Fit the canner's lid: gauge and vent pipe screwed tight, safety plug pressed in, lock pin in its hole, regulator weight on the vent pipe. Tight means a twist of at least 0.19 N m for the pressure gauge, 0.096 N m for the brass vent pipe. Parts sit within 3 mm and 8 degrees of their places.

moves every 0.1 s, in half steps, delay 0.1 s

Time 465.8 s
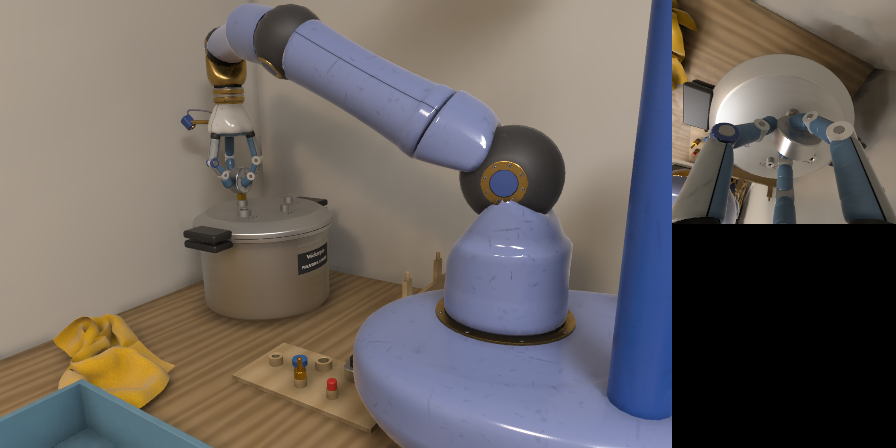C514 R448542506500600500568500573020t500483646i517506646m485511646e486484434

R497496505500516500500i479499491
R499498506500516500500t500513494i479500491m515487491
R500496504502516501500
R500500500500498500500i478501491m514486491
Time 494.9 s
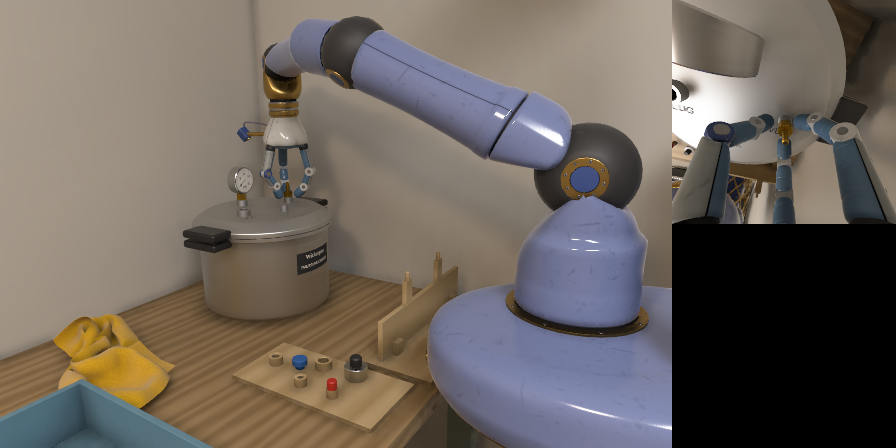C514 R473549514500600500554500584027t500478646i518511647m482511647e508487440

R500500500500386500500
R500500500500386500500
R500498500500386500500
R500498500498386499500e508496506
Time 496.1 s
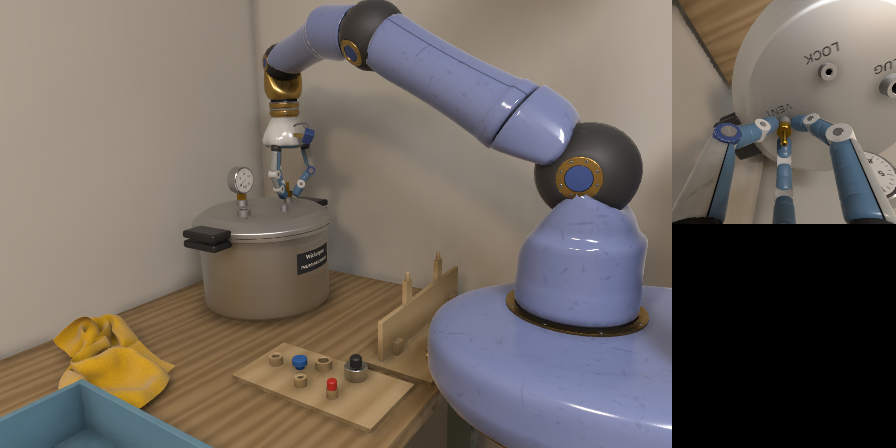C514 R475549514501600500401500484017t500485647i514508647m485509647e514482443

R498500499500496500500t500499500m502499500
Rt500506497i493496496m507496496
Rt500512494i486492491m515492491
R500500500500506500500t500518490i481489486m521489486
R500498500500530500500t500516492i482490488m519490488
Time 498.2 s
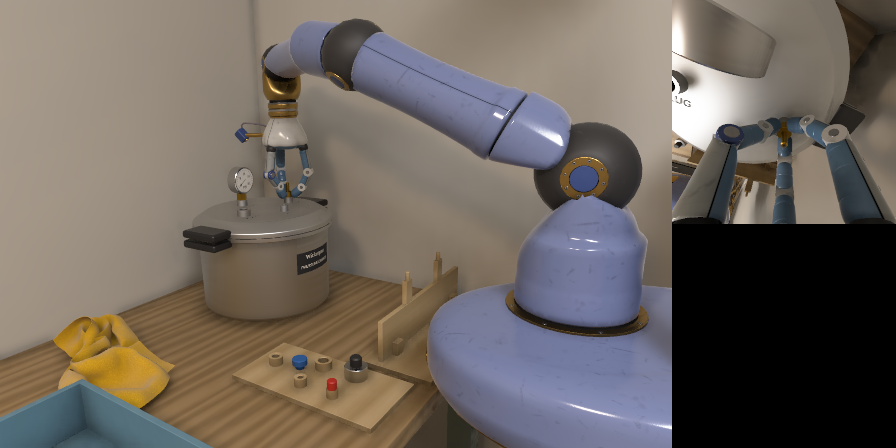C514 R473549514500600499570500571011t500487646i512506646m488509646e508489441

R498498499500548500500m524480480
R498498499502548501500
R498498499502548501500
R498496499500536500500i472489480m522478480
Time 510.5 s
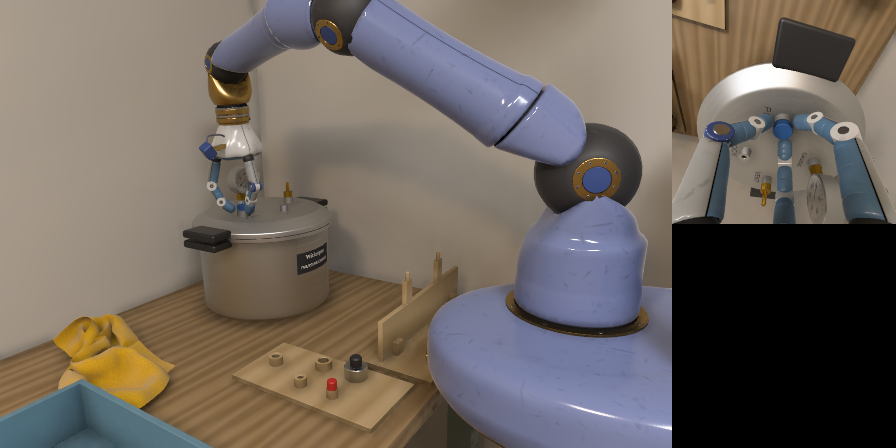C514 R456550486503600505436498576028t500478646i519511646m481512646e506477422

R502472496t500499500
R511460476
R528462440499498502500
R544476406499496502500
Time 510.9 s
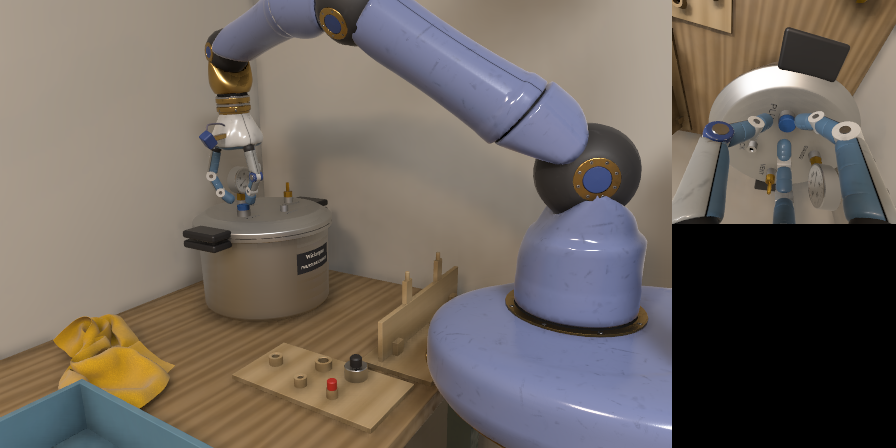C514 R458544480502600505435497576030t500477646i520511646m480512646e510471416

R557496387498496499500
R561514383496494498500t500501500i499500500m501499500
R563524379496494498500t500505498i495497498m505497498
R565530383498494499500t500501500i500500501m500499500e571450436
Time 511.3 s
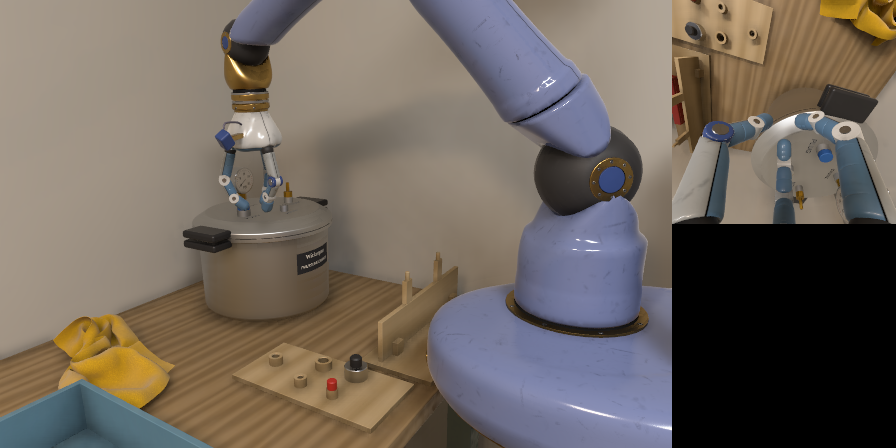C514 R470545457501600504432498574027t500478646i519511646m481511646e524456400

R565536384496494498500t500503499i496498499m504498499
R563542388496494498500t500499501i501501501m498501501
R562550390496494498500t500502499i498499499m502499499
R560560389496494498500t500498501i502501501m498501501
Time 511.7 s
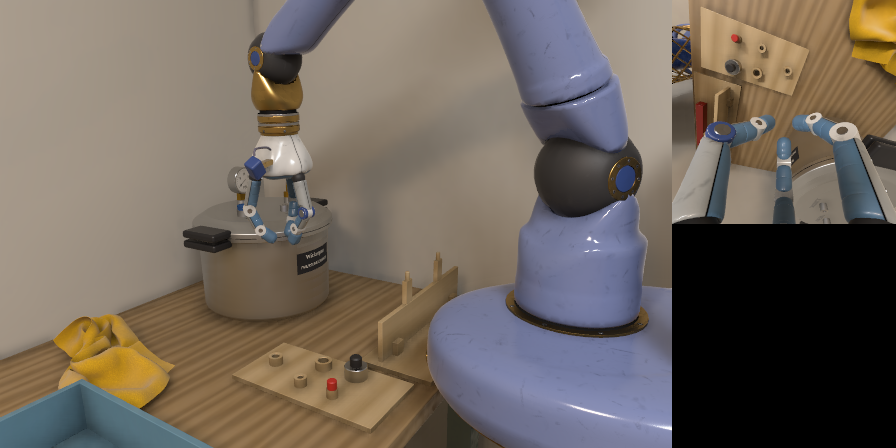C514 R484554433500600503429498570024t500480646i517510646m483510646e539448391

R557570392496496498500t500499501
R550580402498496499500
R543588416497494501500
R530586439
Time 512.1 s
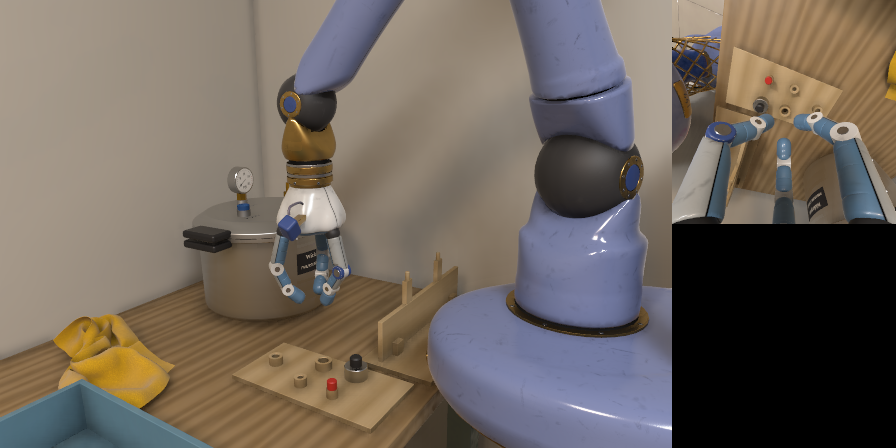C514 R494571412500600502426499568027t500479647i519511646m482511646e541447386

R518576466497496501500
R507560485
R504542495e462520500
R501524498e476514500
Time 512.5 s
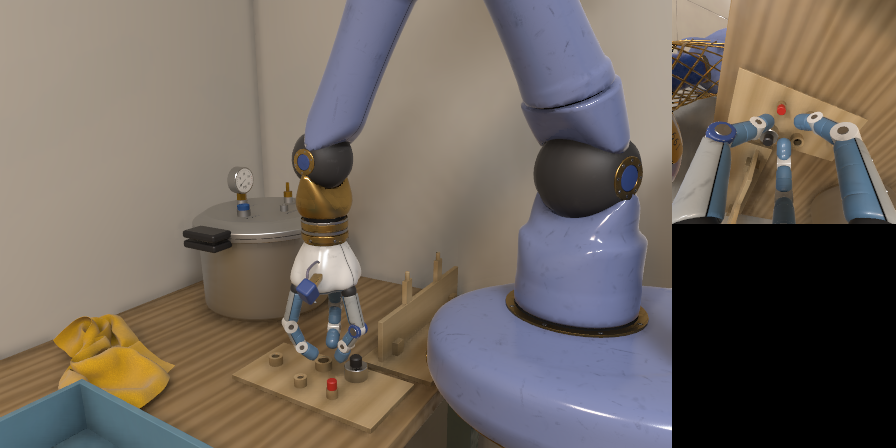C514 R497584407500600501425499567027t500479647i519511646m482511646e532452384

R500510500
R500502500
hold
hold
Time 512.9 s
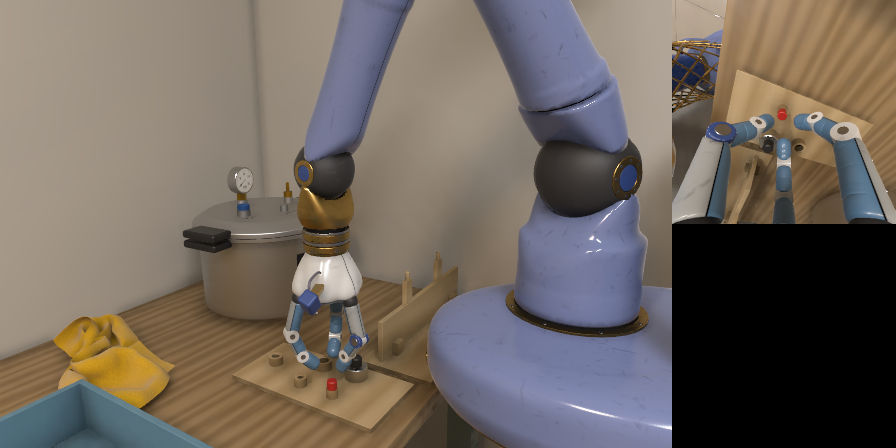C514 R497586407500600501425499566027t500479647i519511646m482511646e531453384

R500510500498500499500
R503522499
R503530499
R503530499t500503500i498499500m502499500
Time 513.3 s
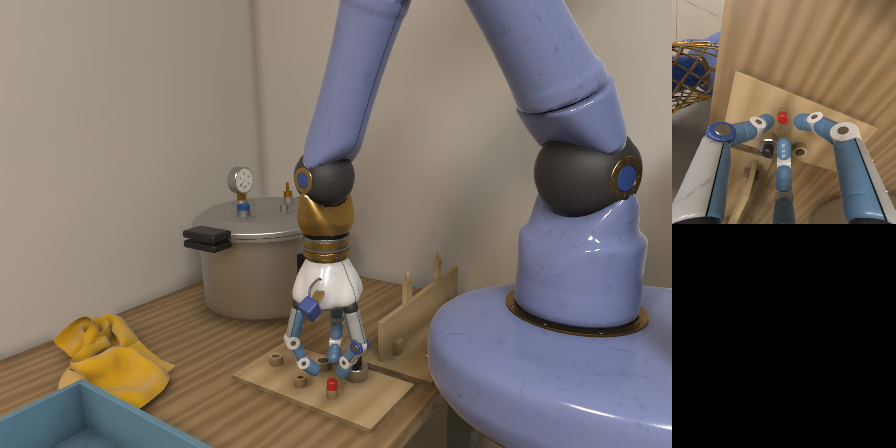C514 R497590407500600500425500567027t500479647i519511646m482511646e527455386

R500528500498500499500t500506500i496498500m504498500
R500524500
Rt500506500i496498500m504498500
Rt500505500i496497500m504498500
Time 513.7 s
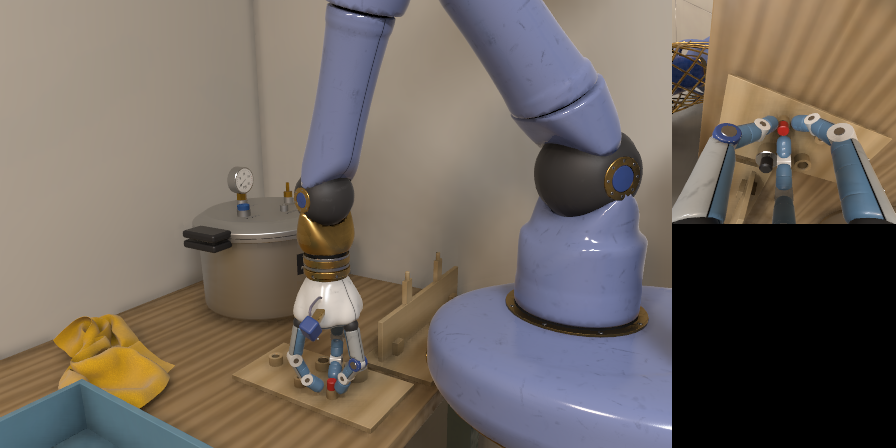C514 R497594407501600499425501567017t500485647i515509647m485509646e523457388

R501500498t500505500i496497500m504498500
Rt500501500i496497500m504498500
Rt500502499i499500499m501499499
Rt500507496i494497496m506496496
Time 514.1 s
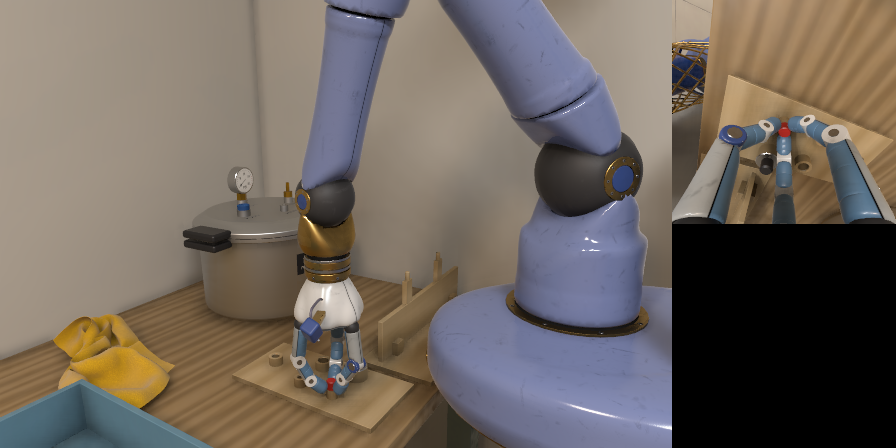C514 R497594407501600499425501567012t500487647i512507647m488507647e523457388

Rt500512494i488493493m512493493
Rt500514493i484491491m516491491
R499496502m515491491
R499482502
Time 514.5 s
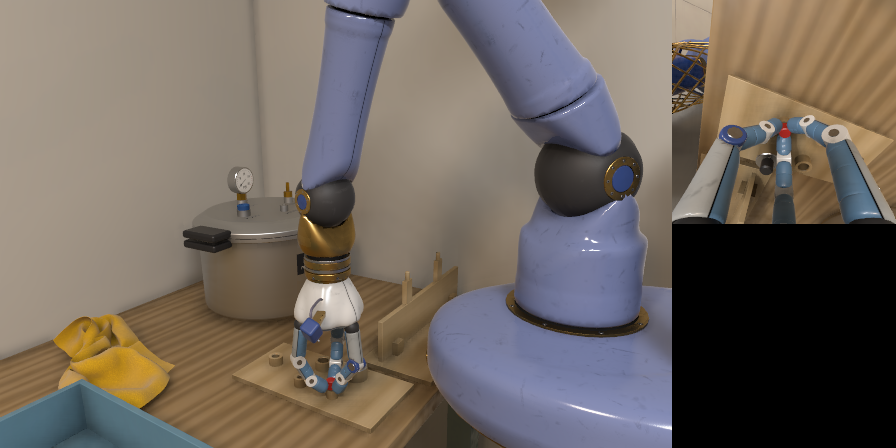C514 R497594407501600499425501567008t500489646i511506646m489506646e523457388

R500462504
R496438518502500501500
R493420534
R485408557
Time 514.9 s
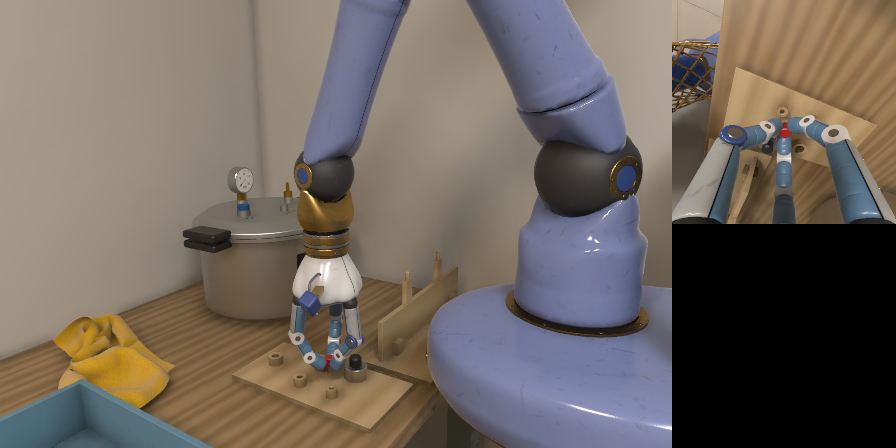C514 R496582410500600500425500566008t500489646i511506646m489506646e533451387

R480402577
R476408590502500501500
R474416598e516492523
R472424604503500499500
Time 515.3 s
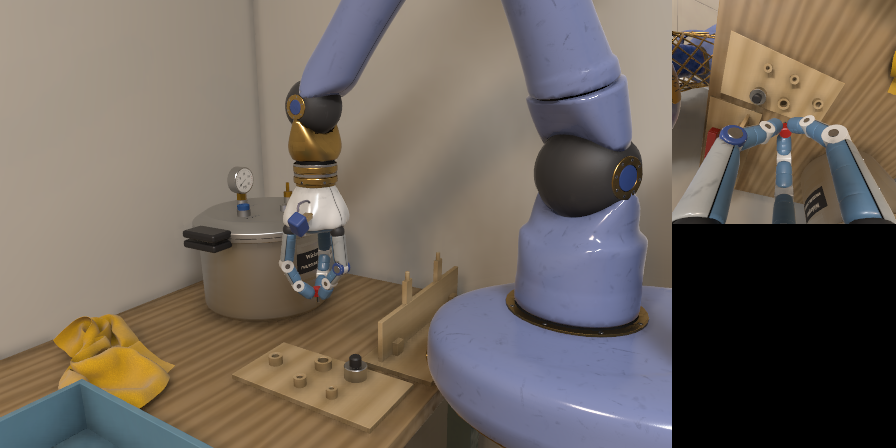C514 R492563428499600500425499566008t500490646i511506646m489506646e541446393

R470428607
R472432613503500499500
R473436615504500502500
R472442617
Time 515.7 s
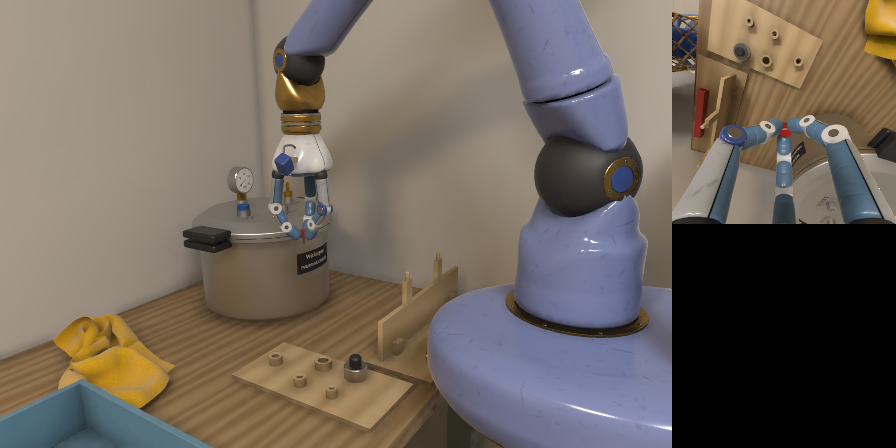C514 R486549451499600501425499566008t500490646i511506646m489506646e536448398

R470446621
R468452622
R464460620502500501500
R465474618504500502500
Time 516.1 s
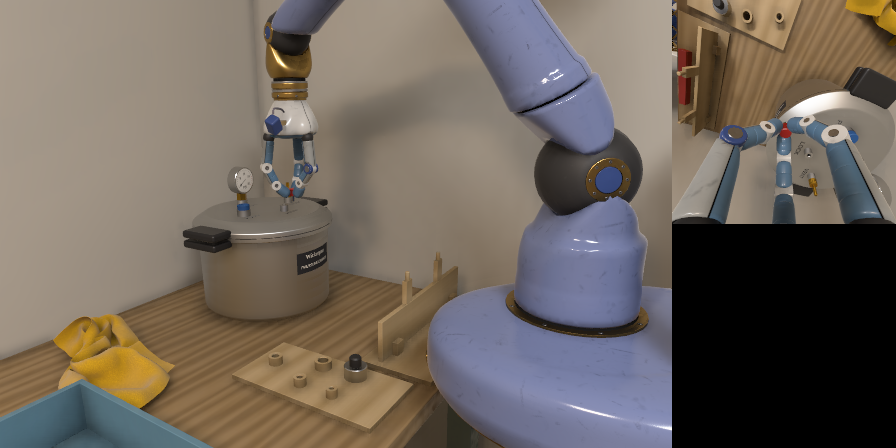C514 R479538475499600501425498566008t500490646i511506646m489506646e525456410

R469490609
R477514582e462548557
R483532552e472538538
R491536524e483522517
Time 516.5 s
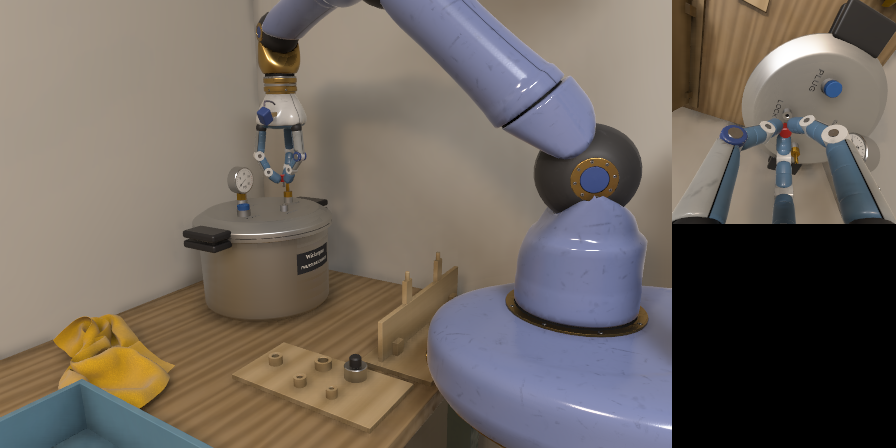C514 R474540493499600502425498566008t500490646i511506646m489506646e516466423

R497530507e492510503
R500518500501500503500
hold
hold
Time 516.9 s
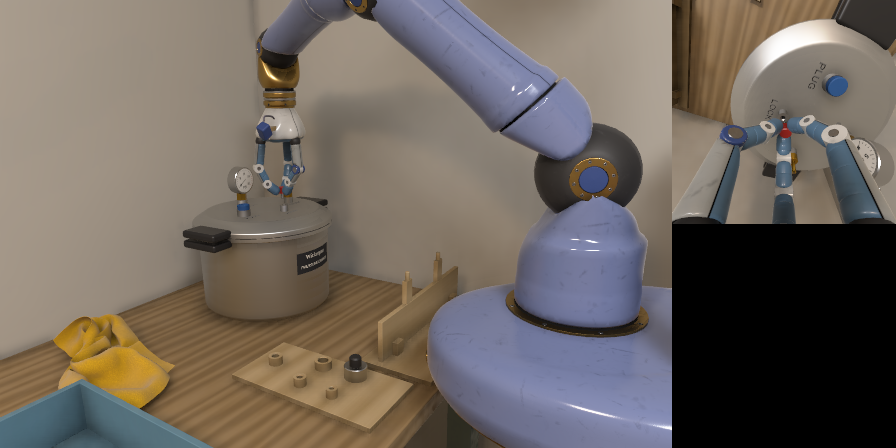C514 R474544494498600502425497566008t500490646i511506646m489506646e515467423

R502502501t500511494i485491490m516492491
R503504499
R503508499
R503510499
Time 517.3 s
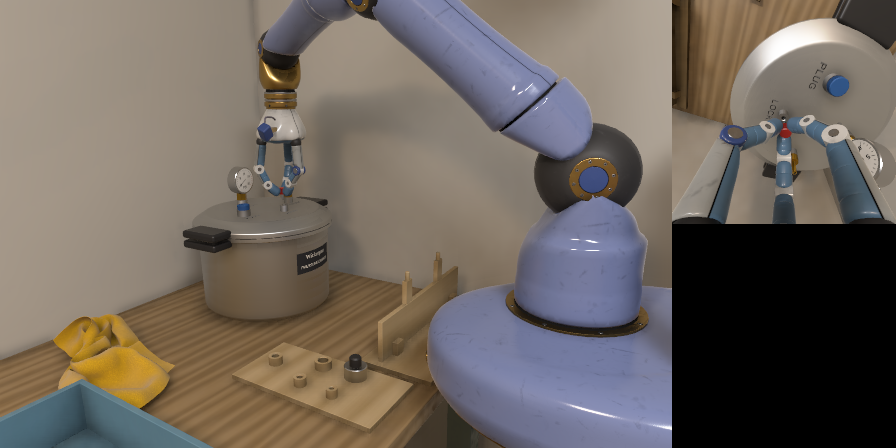C514 R474545494498600503425496566008t500490646i511506646m489506646e515467423

R501510498
R501508498
R500508500
R500510500
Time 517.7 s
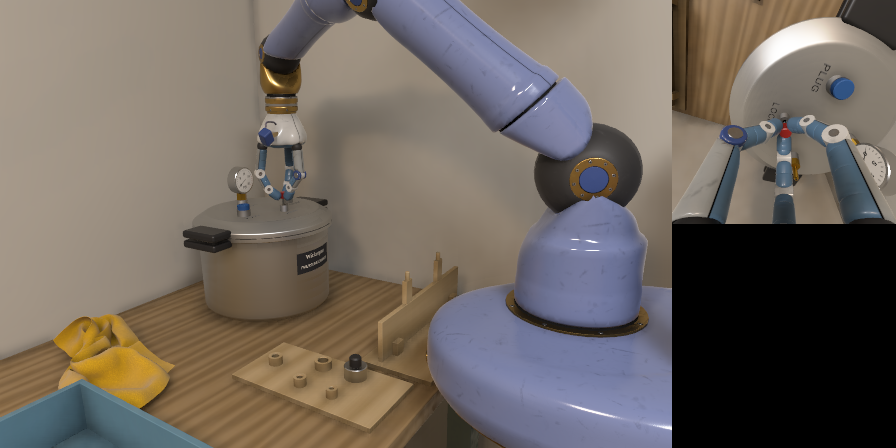C514 R474547493498600503425497566008t500490646i512506646m489506646e515467423

R500510500
R501510498
R501508498
R500508500
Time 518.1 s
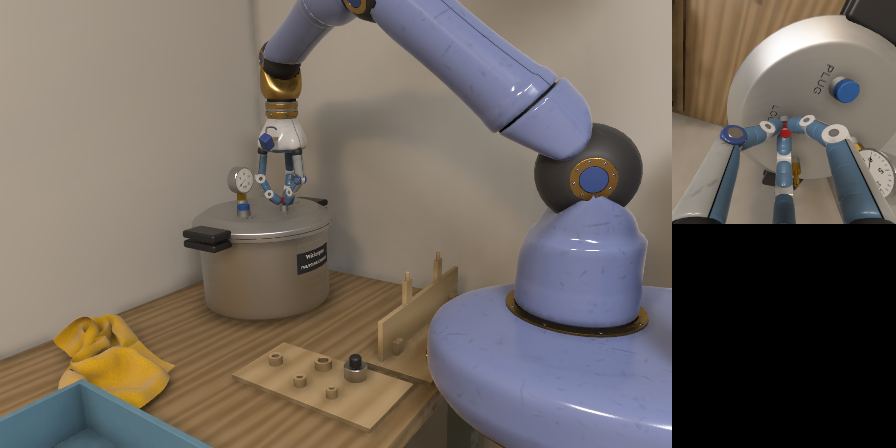C514 R475549493498600503425497566008t500490646i511506646m489506646e515468423

R500508500
R500506500
hold
R500500500
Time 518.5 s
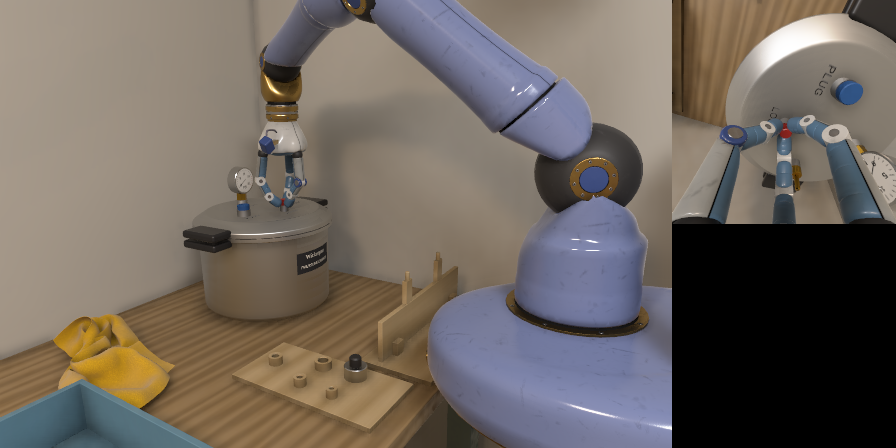C514 R475550493498600503425496566008t500490646i511506646m489507646e515468423

hold
hold
hold
Ri484492491
hold
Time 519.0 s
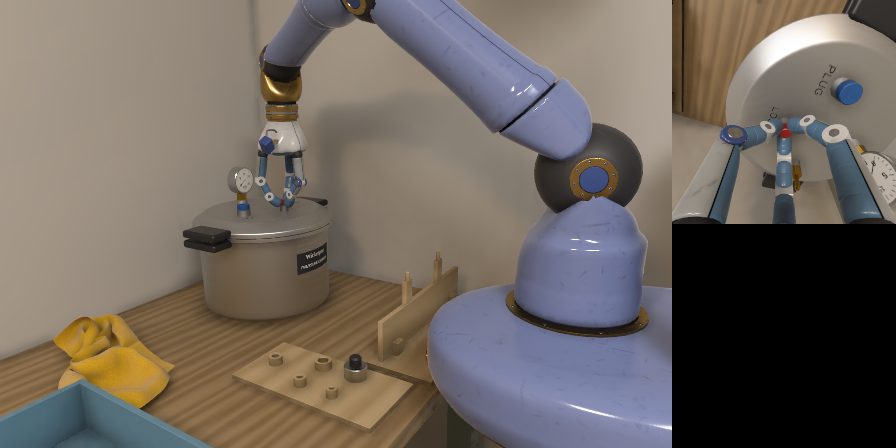C514 R475550493498600503425497566008t500490646i512507646m489507646e515468423

Rt500506497i491496495m509496495
R500498500t500501500i499499500m501499500
Rt500499500i501500500m499500500
Rt500498500i501500500m499501500
Rt500498499i501501499m499501499
Rt500498499i502501499m498501499
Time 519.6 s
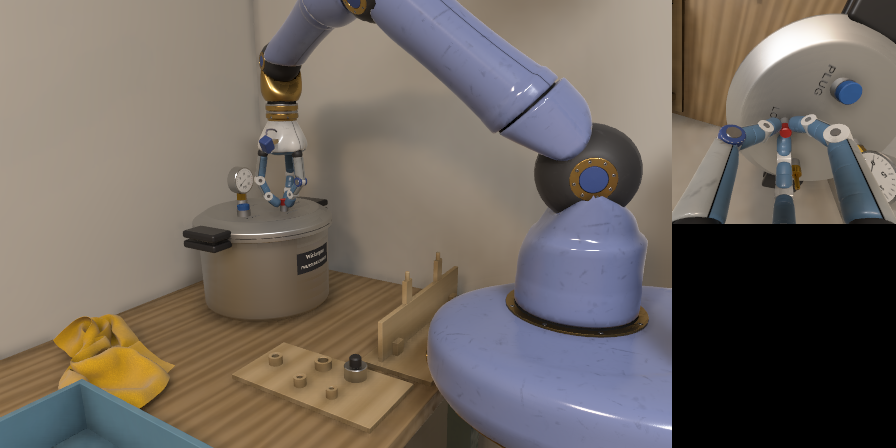C514 R474549493498600503425497566013t500487646i513507646m487508646e515468423

Rt500497500i504502500m497502500
Rt500496500i503502500
Rt500496501i501501501m498501501
hold
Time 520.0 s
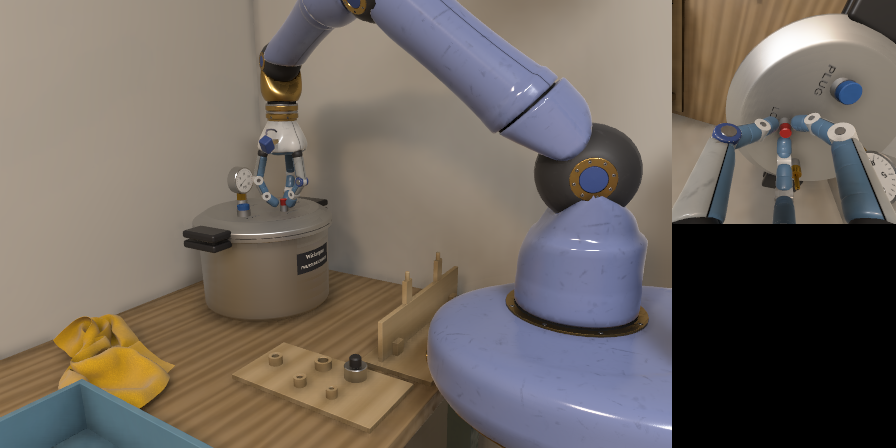C514 R474549493498600503425497566020t500483646i516509646m484509646e515468423

R503492499t500498500
R503474499t500499500
R508462482t500498500i502501500m498501500
R521460450t500498500
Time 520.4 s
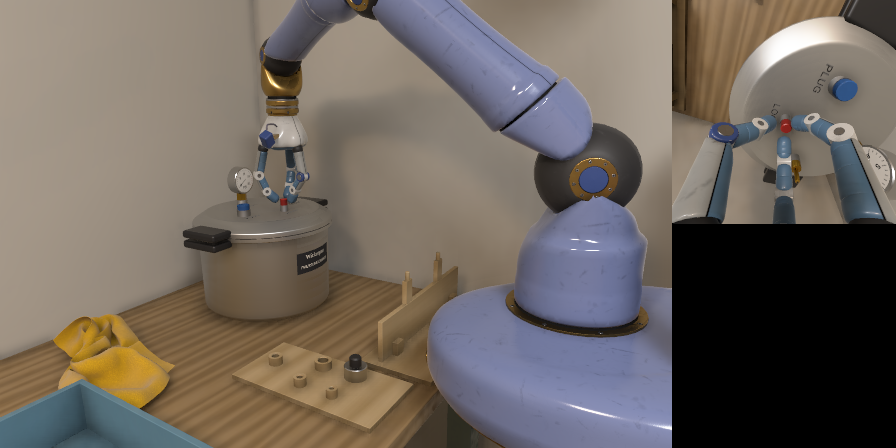C514 R475545492498600503425496566022t500481646i516509647m484510647e516465422

R533472418498500499500t500496500i504502500m496502500
R542490394
R546510382t500495500i504502500m496502500
R547524379497500497500i503502500
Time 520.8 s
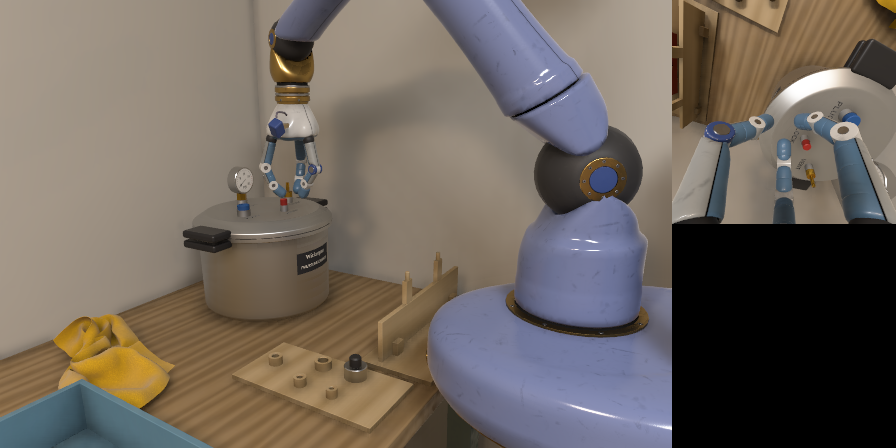C514 R483543472497600503425496566030t500477646i520511647m480512647e528453408

R549536380t500495500i504503500m496502500
R549544384m497502500e565468455
R550550387t500496500i504502500m496502500
R549556390497500497500t500497500i503502500m497502500
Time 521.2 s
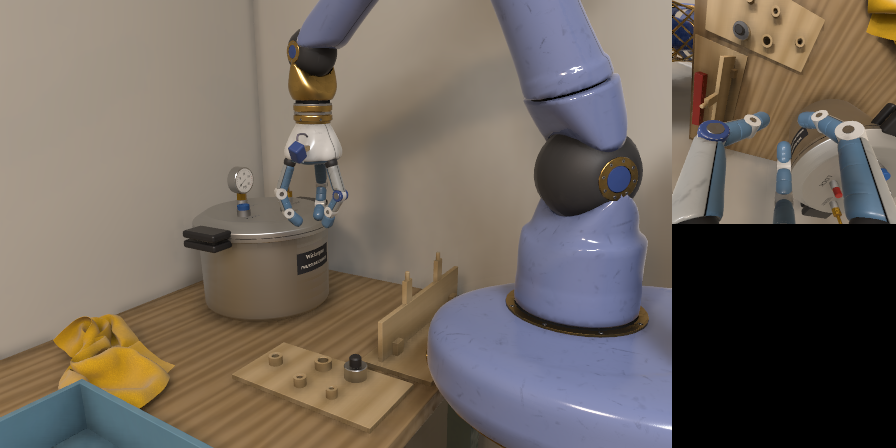C514 R493551448498600502425497566040t500472646i524514647m476514647e543445398

R546564396t500497500i503502500m497502500
R544574401
R539582412
R529588428t500499500i501500500
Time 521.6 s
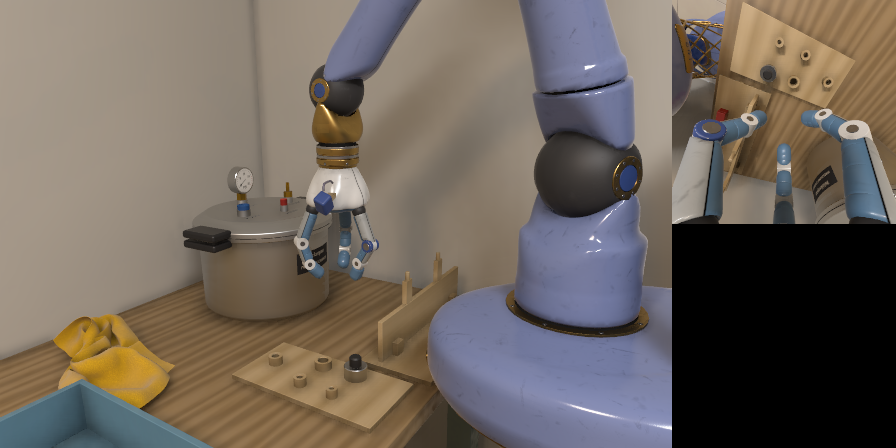C514 R503567427499600501425498566046t500469646i527516647m473516647e547444395

R522584448498500499500
R513570471
R508554488
R504540495
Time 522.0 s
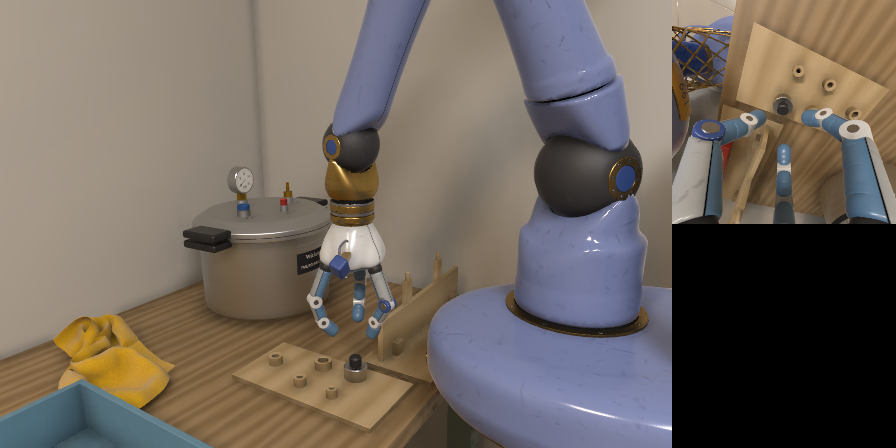C514 R506582419500600501425499566047t500468646i527516647m473516647e536449393

R501526498
hold
R500502500498500499500
R500498500
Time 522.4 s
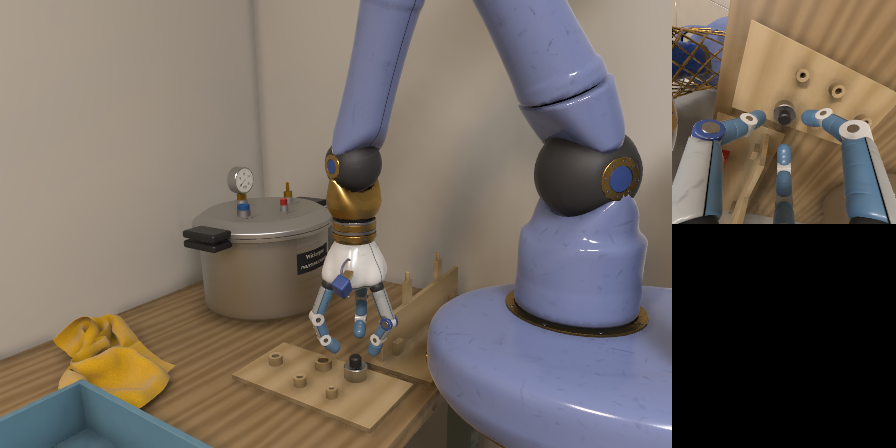C514 R506586419500600500425500566047t500468646i527516647m473516647e532450394

hold
hold
R500514500
R497528501
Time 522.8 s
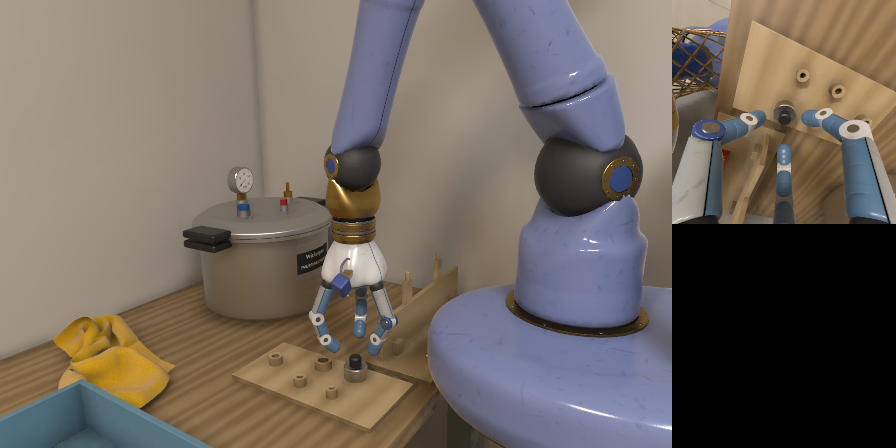C514 R506587419500600500425500566047t500468646i527516647m473516647e531451394

R497536501
R500536500t500502500i497499500m502498500
R502532501499500502500t500508500i493496500m507496500
R500526500t500507500i495497500m505497500
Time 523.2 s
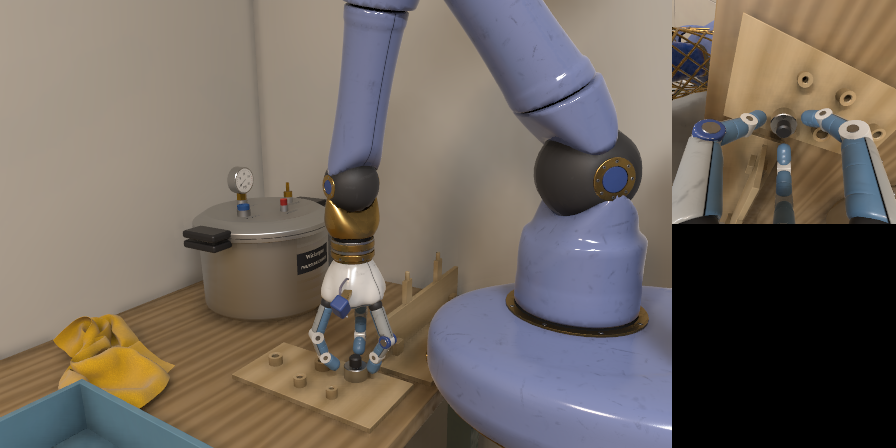C514 R506594419500600500425500566042t500471646i525515647m475514647e524455399

R500516500t500504499i494496498m506496498
Rt500501500i498499500m502499500
Rt500504500i496498500m504498500
Rt500503501m499501501
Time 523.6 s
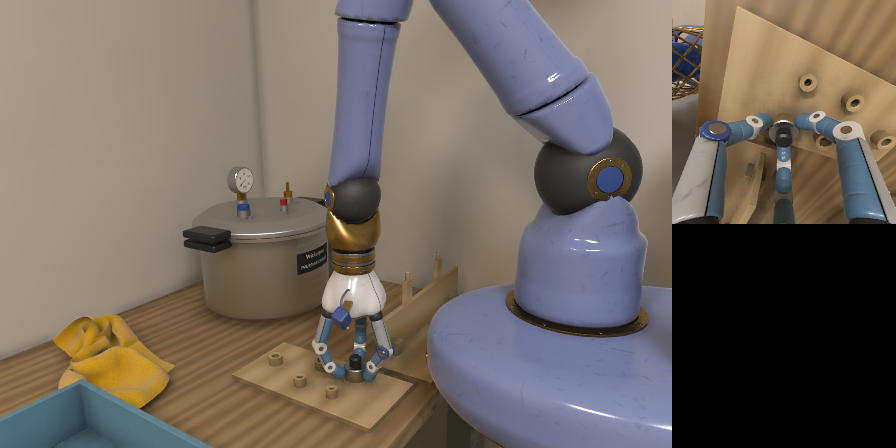C514 R506596419500600500425500566032t500476646i520512646m479512646e523456401

Rt500504500i499500500
Rt500504498i493496497m508496497
Rt500509496i488492494m514492494
Rt500507496m512493494
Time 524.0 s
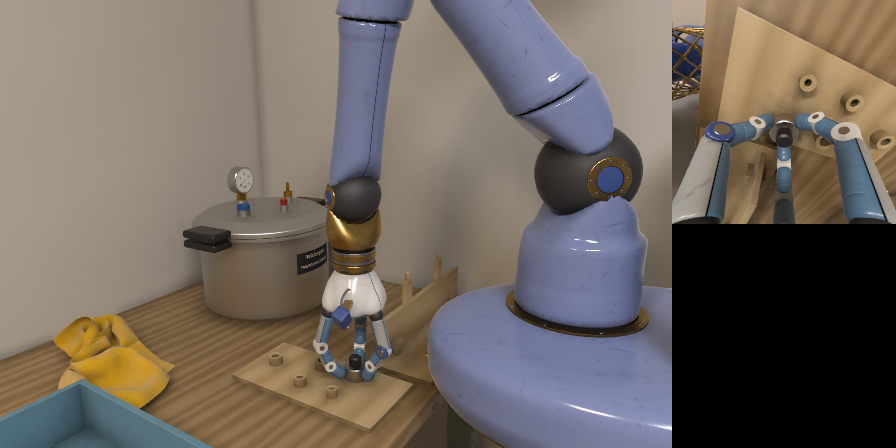C514 R506596419500600500425500566029t500478646i519511646m481511646e523456401

R500496500t500509496i487492494m512493494
R500480500i487493494e514490475
R499460502
R498434508500498500500
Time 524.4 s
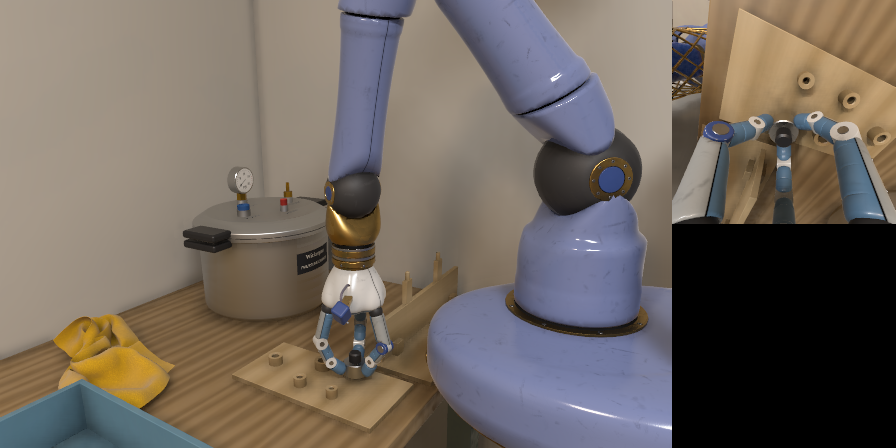C514 R506592419500600500425500566028t500478646i519510646m481511646e526454397

R495412520500496500500t500510496i486493493m512493494
R488398541500492500500t500512495i485492492m514492493
R480396561503488499500t500513494i483490491m516491492
R473402578503488499500t500514493i482490490m517491491
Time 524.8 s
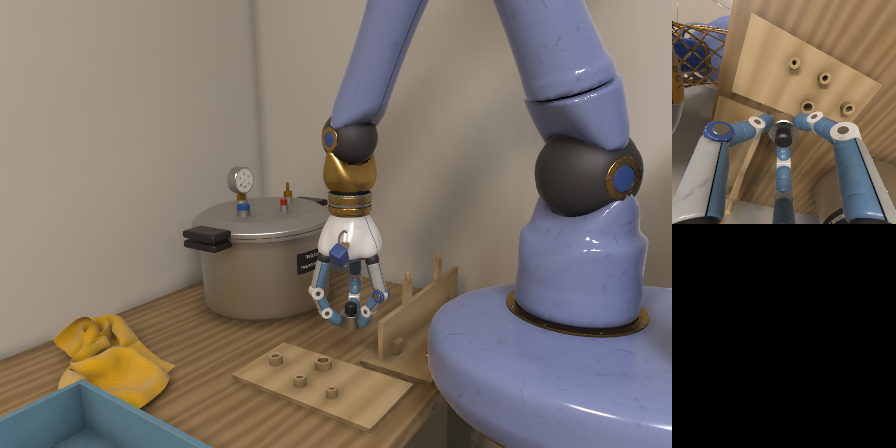C514 R503572427499600500422499562027t500478646i519510646m481510646e542446395

R468408589501488498500t500514494
R467414599501488498500t500513494
R465420605503488499500
R464426607503488499500
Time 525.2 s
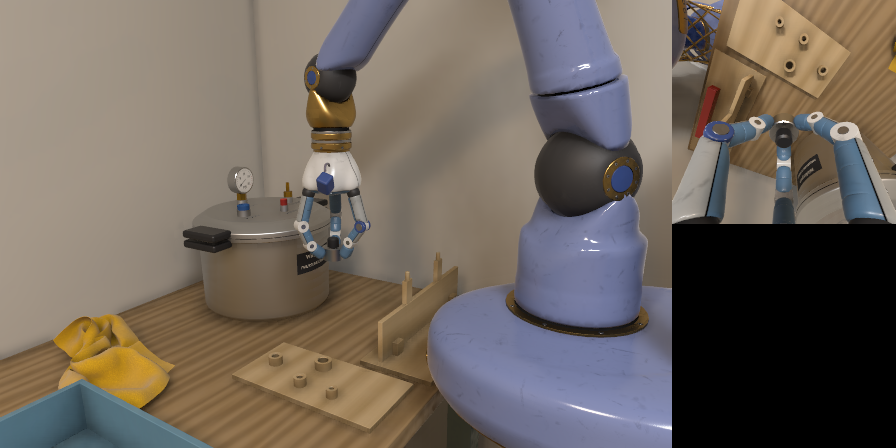C514 R497554446499600500417499555027t500478646i519511646m481511646e544445400

R461432608503486499500e448522522
R459438611502486501500
R460444614502488501500
R463452617502488501500
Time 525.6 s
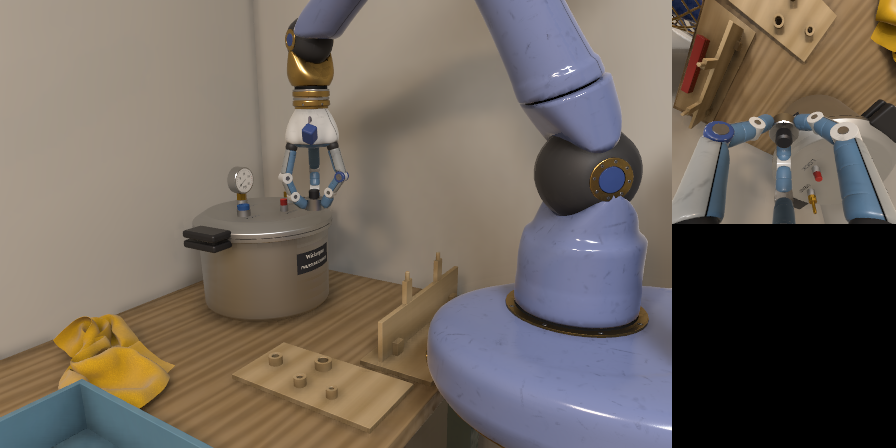C514 R489541469499600500412499547027t500478646i519511646m481511646e533450407

R462458619502488501500
R460462620502488501500
R458466619502488501500i483489490
R459476618503488503500
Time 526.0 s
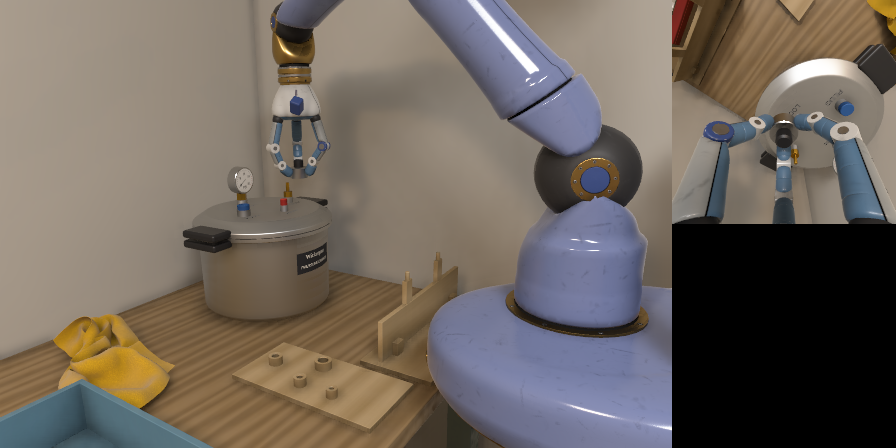C514 R480532494500600500408500539027t500478646i519510646m481511646e521462425

R460488609503488503500
R472508584501490503500
R483524556501492503500
R491530529
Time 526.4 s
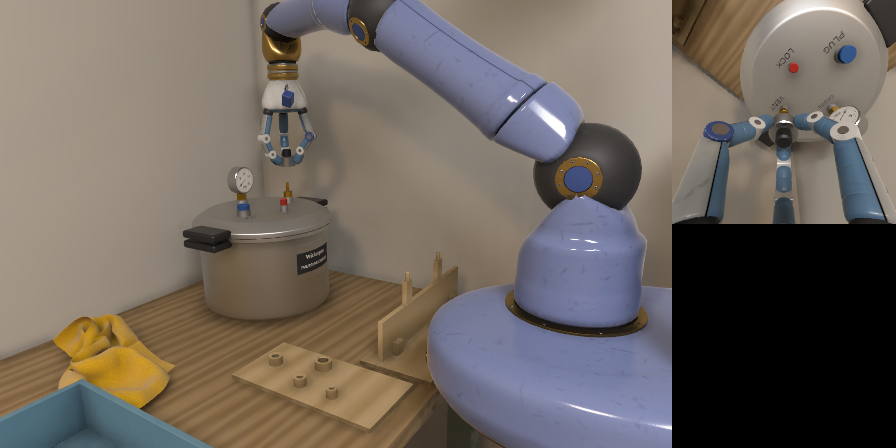C514 R474533512500600500405500532027t500478646i519510646m481511646e518478444

R497526512
R499516502
hold
hold
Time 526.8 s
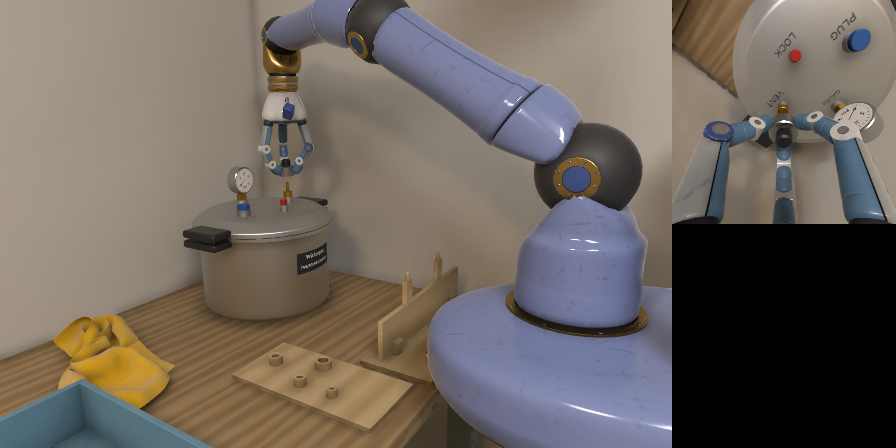C514 R474537514499600501405499532027t500478646i519510646m481511646e517479444

hold
R499500502
R501504503501500498500
R501508503499500497500
R501510503499500497500
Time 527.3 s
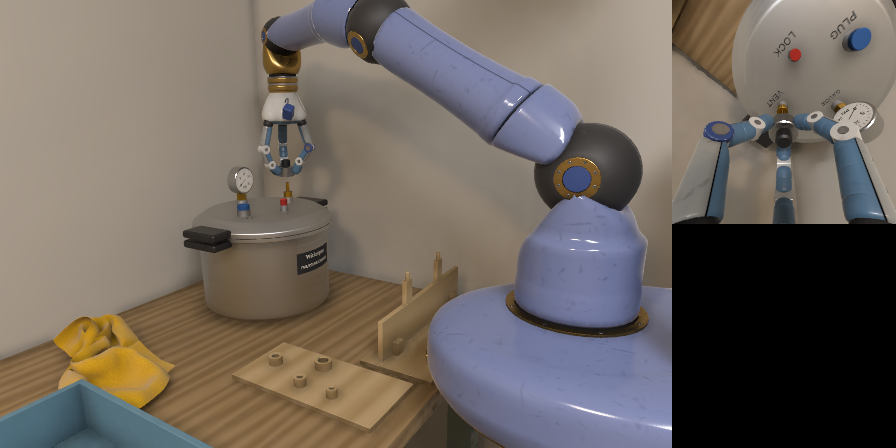C514 R474538514499600501405499532027t500478646i519510646m481511646e517480445

R502510501
R501510498
R501508498
R501510498
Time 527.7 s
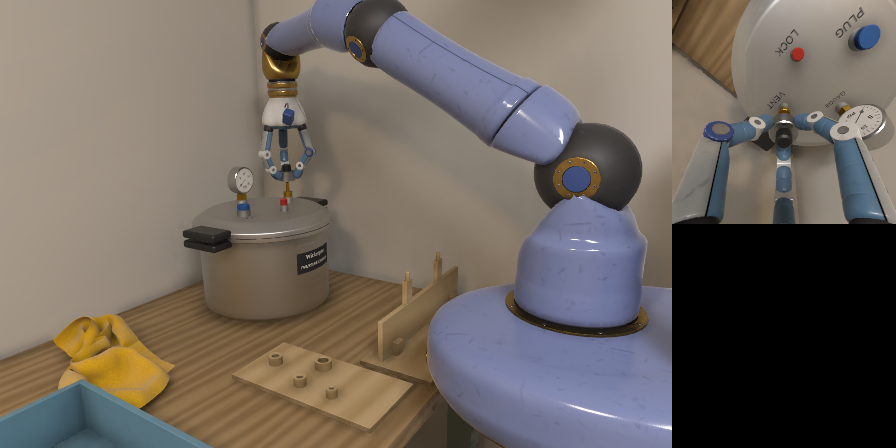C514 R474540514500600501405500532027t500478646i519510646m481511646e516481445

R498510499
R498510499
R498512499
R500510500
